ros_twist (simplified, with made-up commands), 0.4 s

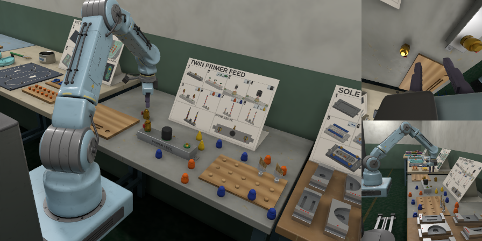R 594 169 119, 0 -1 -100, -76 -65 0, 40. Base. Camera -342 -562 662, 76 45 -47, 54 -84 7

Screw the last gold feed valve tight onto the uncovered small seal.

twist: {linear: {x: 0.011, y: 0.025, z: 0.001}, angular: {x: 0.01, y: 0.01, z: 0.71}}
gripper: {position: 0.040}
cmd_vel: {linear: {x: 0.000, y: 0.000}, angular: {z: 0.000}}
